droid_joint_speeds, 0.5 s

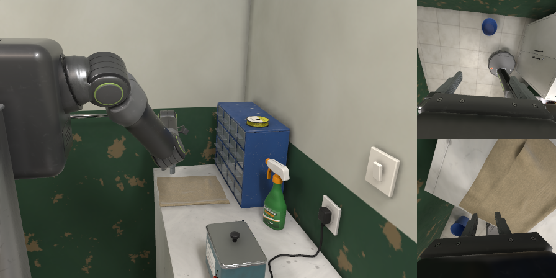R joints 29 29 65 27 -97 49, 560 -425 973, -1 0 -100, -81 -59 1, 39. L joints 7 145 135 -41 61 -150, 311 320 1370, 0 0 -100, 0 -100 0, 110. Torso joints 921. Camera -749 -281 1576, 92 -22 -34, -22 -98 3

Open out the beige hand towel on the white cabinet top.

[0.06, -0.07, -0.05, -0.07, 0.01, -0.26, 0.71, 0.00, 0.00, 0.00, 0.00, 0.00, 0.00, 0.00, 0.000]
